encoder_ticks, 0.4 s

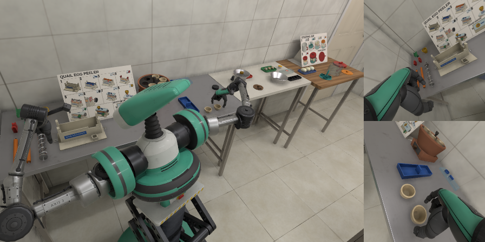R joints 103 119 -84 74 124 -78 -67, 277 -696 46, 0 0 -100, 94 33 0, 45, tips 15 6 124, 15 88 125, 6 43 74, -10 41 66, -22 39 60. L joints 105 92 -43 128 100 -94 33, 400 315 236, 0 0 -100, -100 10 0, 30, tips 15 -16 124, 15 -77 126, 7 -44 74, -10 -40 66, -21 -39 59. Torso joints 130. Base. Camera -434 423 920, 53 -57 -63, -68 -73 9
3226,3402,1088,2885,3460,1160,1281,45,15,6,124,15,88,125,6,43,74,-10,41,66,-22,39,60,3241,3099,1562,3509,3181,978,2424,30,15,-16,124,15,-77,126,7,-44,74,-10,-40,66,-21,-39,59,130,0,0,2048

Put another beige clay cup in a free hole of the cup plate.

3232,3407,1057,2890,3468,1183,1269,46,15,5,124,15,88,125,6,43,74,-10,41,65,-22,39,60,3242,3099,1562,3509,3181,978,2424,30,15,-16,124,15,-77,126,7,-44,74,-10,-40,66,-22,-39,59,130,0,0,2048
